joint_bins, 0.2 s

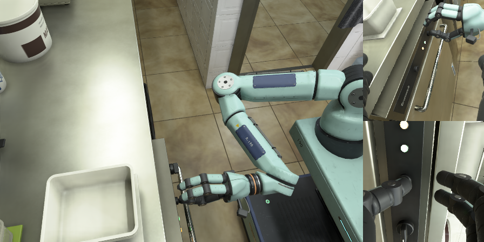R joints 32 94 59 132 111 134 41, 639 -30 864, 100 -1 0, 0 0 100, 34, tips 0 -29 176, 15 27 178, -15 28 178. L joints 9 8 -14 122 43 63 -76, 546 215 989, 44 -76 -48, -89 -31 -33, 152, tips 0 92 177, 15 -91 178, -15 -91 178. Torso joints 380. Camera 716 219 1575, -13 -57 -81, -98 19 2

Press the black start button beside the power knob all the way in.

128 128 128 126 131 124 132 57 128 128 128 128 128 128 128 128 128 128 128 128 128 128 128 128 255 128 128 128 128 128 128 128 128 128 128
